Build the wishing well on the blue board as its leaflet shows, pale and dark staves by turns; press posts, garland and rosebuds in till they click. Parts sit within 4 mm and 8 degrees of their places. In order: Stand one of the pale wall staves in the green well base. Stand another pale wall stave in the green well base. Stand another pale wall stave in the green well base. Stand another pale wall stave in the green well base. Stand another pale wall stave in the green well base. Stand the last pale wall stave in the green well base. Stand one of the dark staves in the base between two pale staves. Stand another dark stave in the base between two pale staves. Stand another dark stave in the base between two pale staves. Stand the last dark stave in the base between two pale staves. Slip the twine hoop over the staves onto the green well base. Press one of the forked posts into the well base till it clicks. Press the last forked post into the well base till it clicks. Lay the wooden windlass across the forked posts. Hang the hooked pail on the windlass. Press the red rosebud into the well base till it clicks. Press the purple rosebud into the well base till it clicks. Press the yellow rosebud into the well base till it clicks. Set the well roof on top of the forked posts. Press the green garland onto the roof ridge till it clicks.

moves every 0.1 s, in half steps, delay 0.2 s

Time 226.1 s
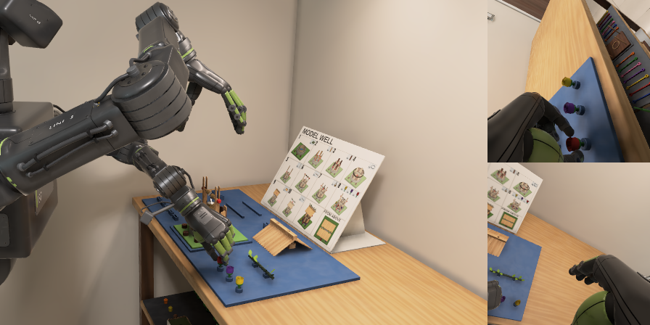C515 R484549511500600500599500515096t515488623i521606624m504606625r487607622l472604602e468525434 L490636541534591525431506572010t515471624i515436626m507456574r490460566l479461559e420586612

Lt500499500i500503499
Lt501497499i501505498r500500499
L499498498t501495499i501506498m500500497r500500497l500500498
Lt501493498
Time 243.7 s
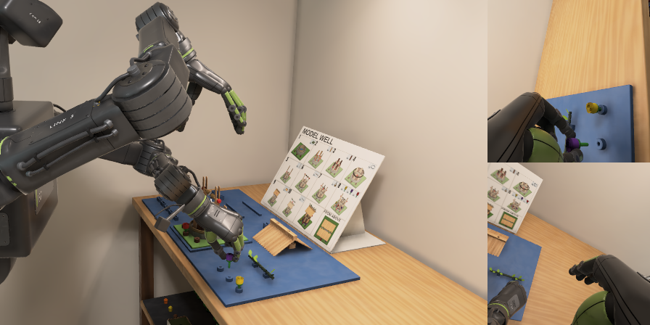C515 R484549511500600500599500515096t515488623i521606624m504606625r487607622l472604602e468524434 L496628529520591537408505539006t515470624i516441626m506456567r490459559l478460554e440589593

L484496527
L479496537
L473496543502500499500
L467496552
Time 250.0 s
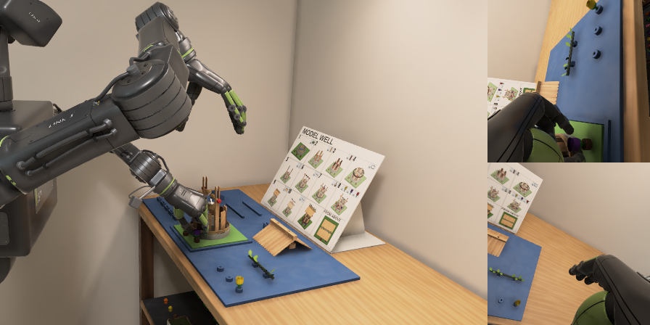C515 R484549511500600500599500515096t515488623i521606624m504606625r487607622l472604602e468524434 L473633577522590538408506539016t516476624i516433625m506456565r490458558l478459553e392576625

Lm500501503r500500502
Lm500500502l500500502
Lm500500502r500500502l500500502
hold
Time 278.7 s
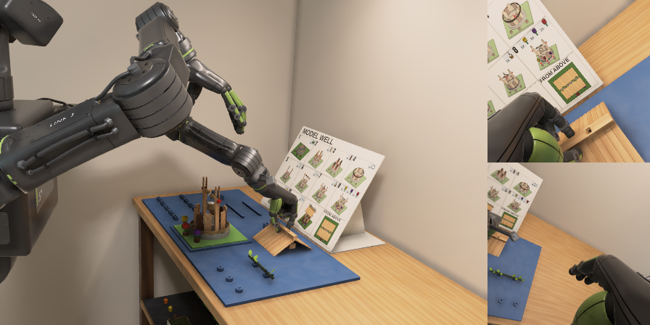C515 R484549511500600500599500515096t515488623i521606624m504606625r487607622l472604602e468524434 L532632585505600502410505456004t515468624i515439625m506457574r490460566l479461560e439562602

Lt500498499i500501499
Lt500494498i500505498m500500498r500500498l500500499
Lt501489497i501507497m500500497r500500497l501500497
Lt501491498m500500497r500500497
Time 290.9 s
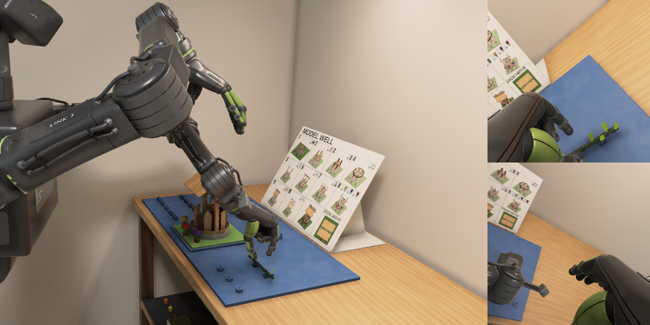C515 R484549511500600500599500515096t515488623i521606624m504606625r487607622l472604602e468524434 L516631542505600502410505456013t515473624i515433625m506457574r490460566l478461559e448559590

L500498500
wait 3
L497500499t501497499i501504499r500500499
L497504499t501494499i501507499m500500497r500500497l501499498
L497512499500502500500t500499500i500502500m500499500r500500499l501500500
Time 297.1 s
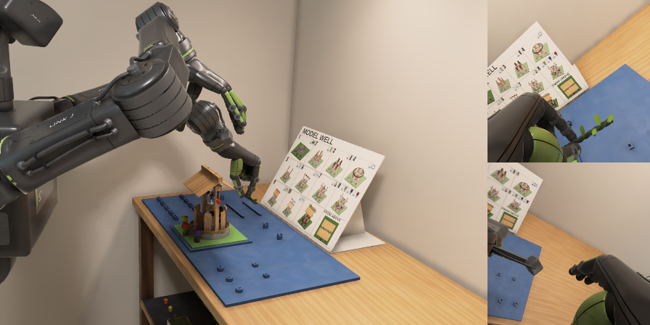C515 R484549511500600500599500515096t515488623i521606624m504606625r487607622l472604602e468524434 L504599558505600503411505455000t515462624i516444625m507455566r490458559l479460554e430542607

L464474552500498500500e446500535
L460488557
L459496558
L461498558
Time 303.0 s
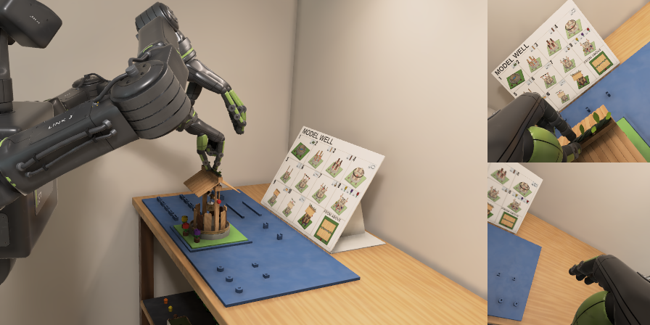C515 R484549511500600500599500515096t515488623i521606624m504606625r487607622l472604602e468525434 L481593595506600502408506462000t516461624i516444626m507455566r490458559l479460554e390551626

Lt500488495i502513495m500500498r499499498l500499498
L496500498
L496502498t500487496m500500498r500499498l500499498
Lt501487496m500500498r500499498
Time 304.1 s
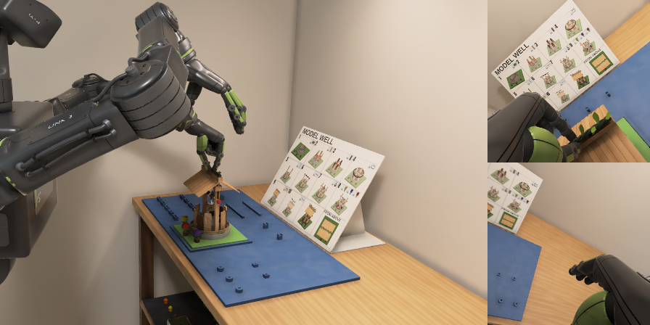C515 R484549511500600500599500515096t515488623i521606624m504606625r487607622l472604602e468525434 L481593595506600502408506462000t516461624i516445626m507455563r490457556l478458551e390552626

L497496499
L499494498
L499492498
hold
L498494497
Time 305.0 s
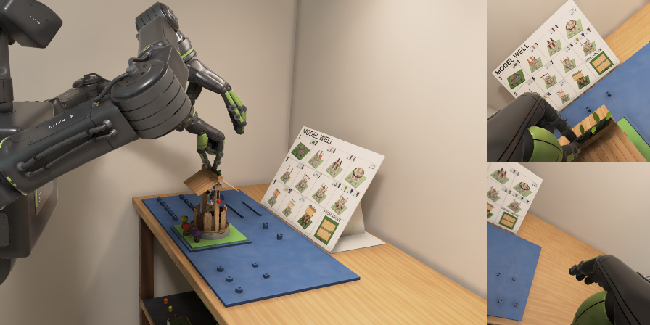C515 R484549511500600500599500515096t515488623i521606624m504606625r487607622l472604602e468525434 L481593595506600502408506462000t516461624i516445626m507455563r490457556l478458551e390551626

L498502497
L499502498
hold
hold
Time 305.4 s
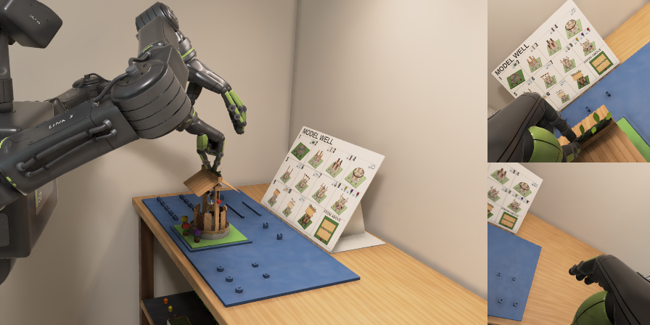C515 R484549511500600500599500515096t515488623i521606624m504606625r487607622l472604602e468525434 L481593595506600502408506462000t516461624i516445626m507455563r490457556l478458551e390551626

Lt501491497i502510497
Lt500497499i500503499
Lt500501500i500499500
Lt500503500i500497500
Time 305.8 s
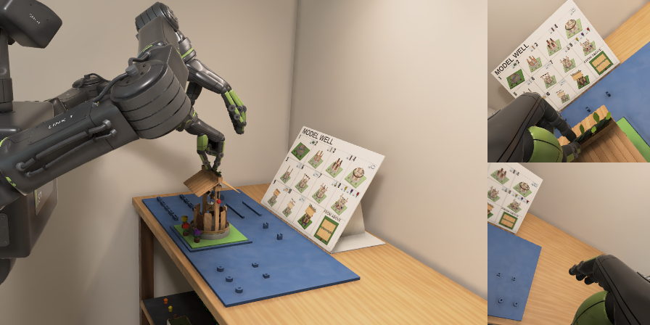C515 R484549511500600500599500515096t515488623i521606624m504606625r487607622l472604602e468525434 L481593595506600502408506462000t516461624i516444626m507455563r490457556l478458551e390552626

Lt500505500i499495500
Lt500512500i499488499m500501505r500502503l501502503
Lt499511500i499490499m500501504r500501503l500501503
Lt499507500i499494500m499501508r500502507l500502505
Li500499500r500500504l500501503
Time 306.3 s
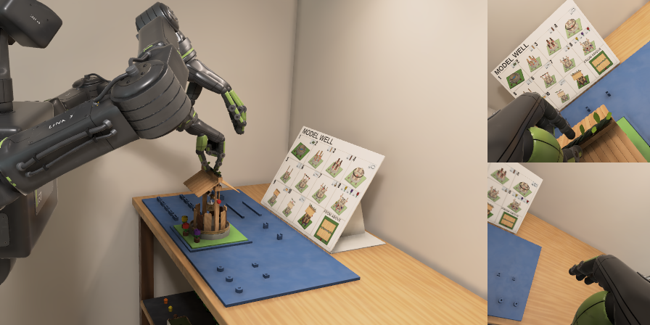C515 R484549511500600500599500515096t515488623i521606624m504606625r487607622l472604602e468525434 L481594595505600502408506462005t516467624i515438626m507456564r490457557l478459552e390552626

Lm500500505r500500504
Li500501500r500500502l500500502
Lm500500502r500500502
hold
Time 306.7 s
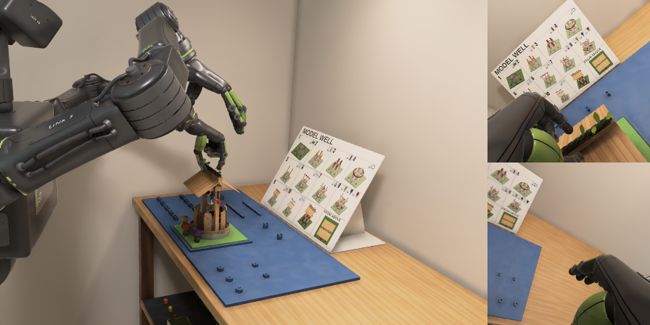C515 R484549511500600500599500515096t515488623i521606624m504606625r487607622l472604602e468525434 L481594595506600502408506462015t515474624i515432625m506457572r490459563l478460556e390552626

Lr500501501l501500502
Lm500499501r500501501
L498496497
L498490497r500500501
L498482497t500502500i500498500
L499470498
L500458500t500506500i500494500
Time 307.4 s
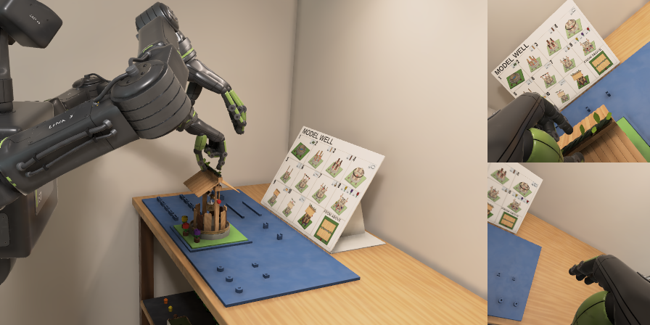C515 R484549511500600500599500515096t515488623i521606624m504606625r487607622l472604602e468525434 L481593595506600502408506462015t515475624i515432625m506456574r490460566l479460559e390551626

L493446500
L485438503t500505500i500495500
L469440508t500509500i500492500
L455446515501498502500t500505500i500495500
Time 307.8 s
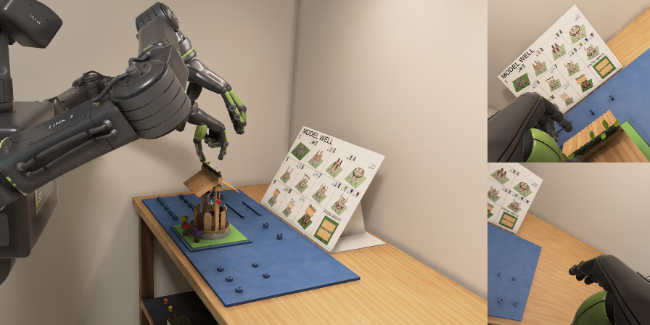C515 R484549511500600500599500515096t515488623i521606624m504606625r487607622l472604602e468525434 L480585595506600502408506462023t515479624i515427625m506456574r490460566l479460559e391550626

L446454516501496502500t501513500i500487500
L444458517t501504500i500496500
L446460516500498500500t500514500i500487500
L448462515t500505500i500495500
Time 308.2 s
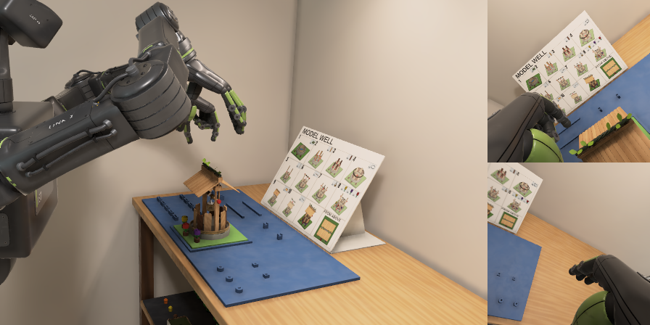C515 R484549511500600500599500515096t515488623i521606624m504606625r487607622l472604602e468525434 L472573598505600502408506460035t515488624i515418626m506456574r490460566l479460559e385550626

L454464513501498502500t500515499i500486499
L462470511499498503500t500507500i500494500
L469476508t500511499i500490499
L474480507500498500500t500505499i500496499
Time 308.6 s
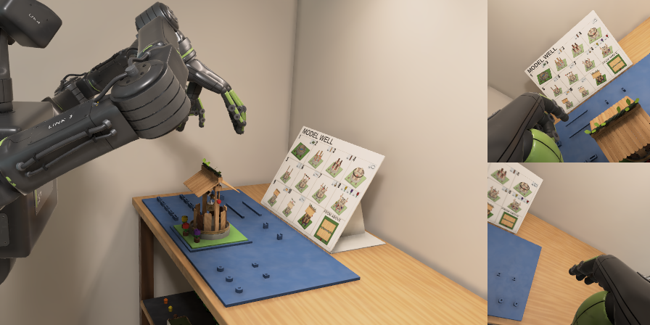C515 R484549511500600500599500515096t515488623i521606624m504606625r487607622l472604602e468525434 L462566602506600502409506459050t515498625i515408626m506456574r490460566l479460559e378554627

L482486505t500506499i500494499
L488490500
L493494497501500502500
L496496498
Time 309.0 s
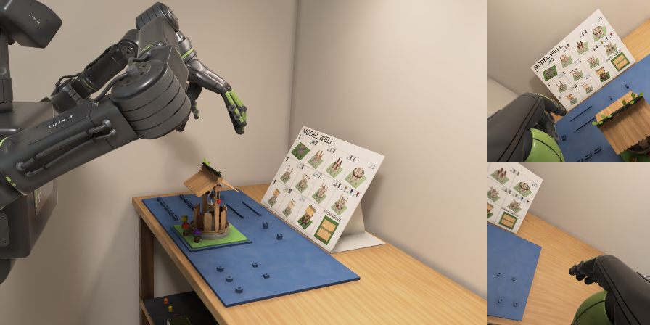C515 R484549511500600500599500515096t515488623i521606624m504606625r487607622l472604602e468525434 L456562604505600502410506458067t515509624i515397625m506456574r490460566l479460559e375555627

hold
hold
hold
hold
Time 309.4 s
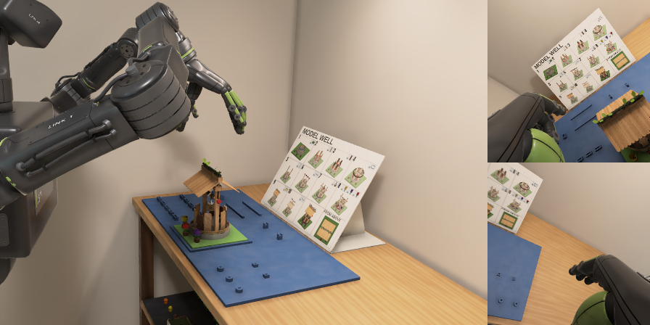C515 R484549511500600500599500515096t515488623i521606624m504606625r487607622l472604602e468525434 L455561604504600502410505458071t515512623i515396624m506456574r490460566l479460559e375555627

hold
hold
hold
hold
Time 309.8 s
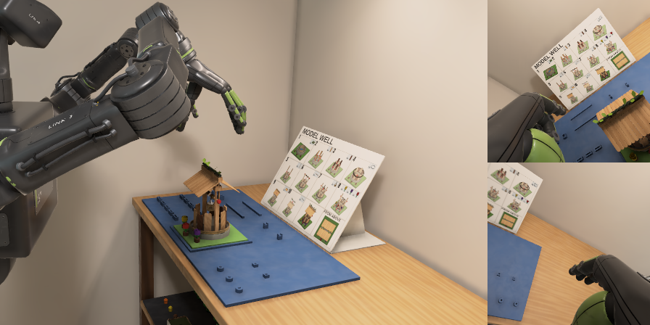C515 R484549511500600500599500515096t515488623i521606624m504606625r487607622l472604602e468525434 L455561604504600502410505458071t515512623i515396624m506456574r490460566l479460559e375555627

hold
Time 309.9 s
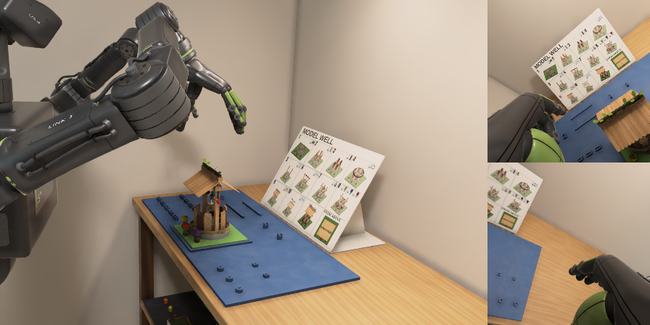C515 R484549511500600500599500515096t515488623i521606624m504606625r487607622l472604602e468525434 L455561604504600502410505458071t515512623i515396624m506456574r490460566l479460559e376555627

hold
hold
hold
hold
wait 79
done
